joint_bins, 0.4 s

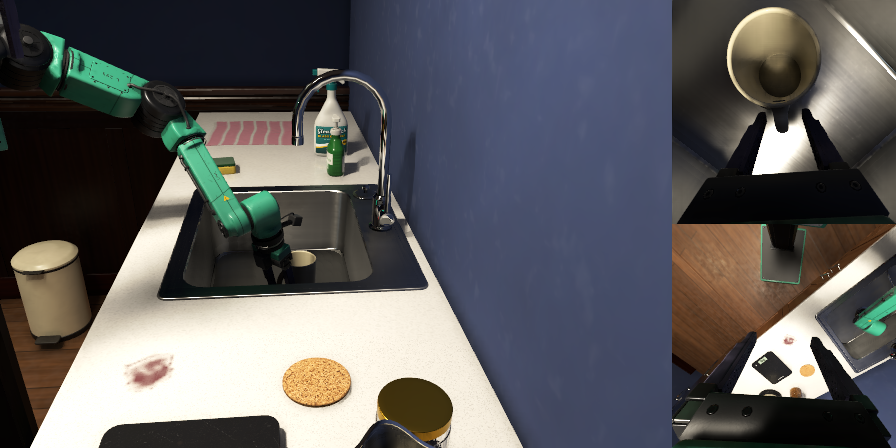R joints 123 9 -67 90 127 -114 96, 328 52 1351, 0 0 -100, 0 100 0, 80. L joints 36 61 -78 64 63 -50 -72, 385 529 781, -1 25 -97, 100 3 0, 52. Torso joints 880. Camera 1134 -214 1460, -56 70 -44, 78 63 2

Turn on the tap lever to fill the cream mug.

128 128 128 127 128 128 127 255 142 159 132 182 93 96 141 166 128
